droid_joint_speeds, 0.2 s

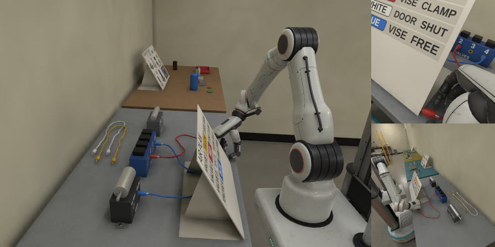R joints 81 28 111 16 82 -131, 243 -357 865, -7 37 -93, 98 18 -1, 14, tips 24 41 155, 25 92 156, 9 61 105, -14 57 94, -30 56 85. Torso joints 501. Base. Camera 479 699 1509, -5 -91 -41, -100 4 3

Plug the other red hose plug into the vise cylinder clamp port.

[-0.01, 0.05, -0.01, 0.00, -0.01, -0.02, 0.90, 0.000, 0.000, 0.000, 0.000, 0.000, 0.000, 0.000, 0.000, 0.000, 0.000, 0.000, 0.000, 0.000, 0.000, 0.000, 0.000, 0.000, 0.000, 0.00]
